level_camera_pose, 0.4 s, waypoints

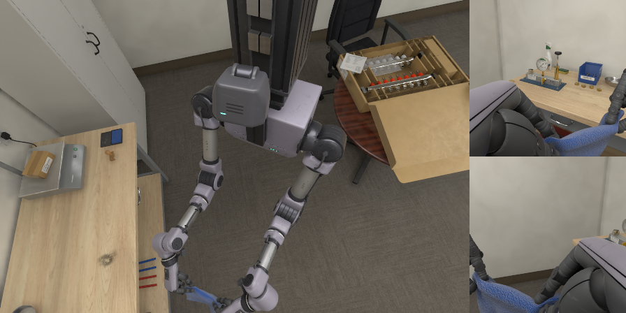R -274 1132 -23, 57 76 -32, -32 -15 -94, 0, tips 9 38 124, 21 50 126, 5 45 63, -12 43 56, -28 40 51. L -165 1131 -72, -60 76 25, 54 16 83, 0, tips 13 -37 127, 21 -55 127, 5 -44 67, -12 -42 59, -27 -38 53. Base. Camera 1386, -8 89 44, 100 9 0
R431783244557576468468485406000t500500500i500500500m500500500r500500500l500500500 L459783232440576525554516583000t500500500i500500500m500500500r500500500l500500500 B500500500

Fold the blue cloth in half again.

R431783244557576469468485406000t507512495i499487494l501499502 Lt503485496i499513495m500500499l500499500 B586487352
